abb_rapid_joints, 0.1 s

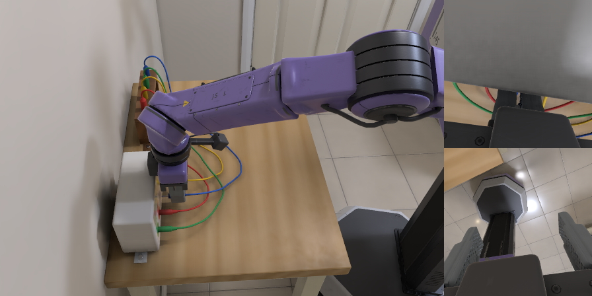R joints 170 50 47 113 2 -122 90, 360 -224 371, 0 0 -100, 0 -100 0, 94. L joints 116 21 23 64 -16 -69 43, 625 298 43, 0 0 -100, 23 -97 0, 9. Torso joints 754. Base. Camera 458 742 693, 11 -66 -74, -99 -17 0
T_ROB_R: MoveAbsJ [169.8,49.8,47.2,112.8,1.9,-122.4,90.1], vmax, fine, tool0;
T_ROB_R: g_MoveTo 94.0;
T_ROB_L: MoveAbsJ [115.9,21.0,22.5,64.4,-16.0,-68.9,43.5], vmax, fine, tool0;
T_ROB_L: g_MoveTo 9.4;
Set_torso [753.9];
Set_base [0.0,0.0,0.0];

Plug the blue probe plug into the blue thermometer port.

T_ROB_L: MoveAbsJ [114.4,20.5,23.0,61.5,-15.1,-70.2,43.0], vmax, fine, tool0;
T_ROB_L: g_MoveTo 0.0;
Set_base [-0.1,0.0,0.0];
